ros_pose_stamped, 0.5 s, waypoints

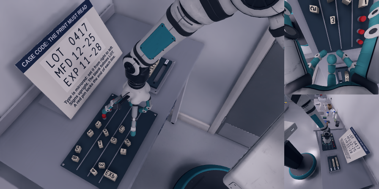R 544 176 79, -1 8 -100, 71 -70 -6, 92, tips 0 -119 127, 112 -36 129, 13 18 146, 13 -17 94, -21 -7 146. Base. Camera 194 454 849, 41 -37 -83, -66 -75 0
pose: {position: {x: 0.5437, y: 0.1755, z: 0.0794}, orientation: {x: -0.921, y: -0.386, z: -0.008, w: 0.038}}
gripper: {position: 0.0920}
thumb: {thumb_x: 0.0000, thumb_y: -0.1186, thumb_z: 0.1269}
index: {index_x: 0.1118, index_y: -0.0363, index_z: 0.1293}
middle: {middle_x: 0.0134, middle_y: 0.0181, middle_z: 0.1463}
ring: {ring_x: 0.0126, ring_y: -0.0167, ring_z: 0.0937}
little: {little_x: -0.0215, little_y: -0.0068, little_z: 0.1462}
base: {forward: 0.0000, left: 0.0000, turn_left: 0.000}

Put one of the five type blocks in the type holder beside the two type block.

pose: {position: {x: 0.4796, y: 0.2725, z: 0.0618}, orientation: {x: -0.944, y: -0.326, z: -0.013, w: 0.043}}
gripper: {position: 0.0925}
thumb: {thumb_x: 0.0000, thumb_y: -0.1187, thumb_z: 0.1268}
index: {index_x: 0.1116, index_y: -0.0367, index_z: 0.1295}
middle: {middle_x: 0.0137, middle_y: 0.0187, middle_z: 0.1456}
ring: {ring_x: 0.0126, ring_y: -0.0168, ring_z: 0.0942}
little: {little_x: -0.0214, little_y: -0.0067, little_z: 0.1462}
base: {forward: -0.0002, left: -0.0001, turn_left: 0.000}
